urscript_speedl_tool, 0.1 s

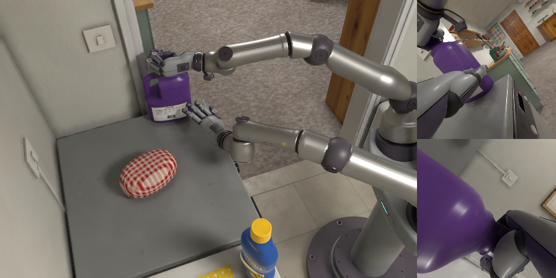R -232 890 1082, -75 -4 66, -66 -3 -75, 1, tips 11 36 133, 23 59 134, 5 49 130, -11 28 71. L -62 1159 967, -31 86 40, 53 51 -68, 34, tips 61 -114 82, 33 -159 105, 5 -170 111, -22 -160 106. Camera 2013, -4 78 63, 100 5 0

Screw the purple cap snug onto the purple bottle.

speedl(in_tool([-0.029, 0.012, 0.002, -0.33, 0.02, 0.03]), a=5) # right
rq_move(255) # right
set_thumb([0.000, 0.000, 0.000]) # right
set_index([0.000, 0.000, 0.000]) # right
set_middle([0.000, 0.000, 0.000]) # right
set_ring([0.000, 0.000, 0.000]) # right
speedl(in_tool([-0.005, 0.015, -0.011, 0.00, 0.00, 0.00]), a=5) # left
rq_move(162) # left
set_thumb([0.000, 0.000, 0.000]) # left
set_index([0.000, 0.000, 0.000]) # left
set_middle([0.000, 0.000, 0.000]) # left
set_ring([0.000, 0.000, 0.000]) # left
